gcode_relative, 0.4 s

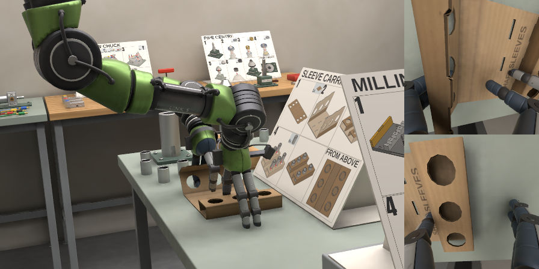R 438 -159 864, 1 1 -100, -10 -100 -1, 126, tips 0 -75 145, 12 75 146, -12 75 147. L 443 4 859, -3 -24 -97, -11 -96 24, 49, tips 0 31 129, 12 -35 131, -12 -35 131. Base. Camera -78 -1244 1284, 37 90 -21, 92 -39 -6

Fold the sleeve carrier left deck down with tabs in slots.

T1 G91 G1 X0.0 Y0.4 Z0.1 A0.0 B0.0 C0.0 S117.6
T1 M100 (middle) 0.0 -1.0 0.8
T2 G91 G1 X0.0 Y-5.2 Z10.8 A0.0 B0.0 C0.0 S34.6
T2 M100 (index) 0.0 2.9 -1.7
T2 M100 (middle) 0.0 1.3 -1.3
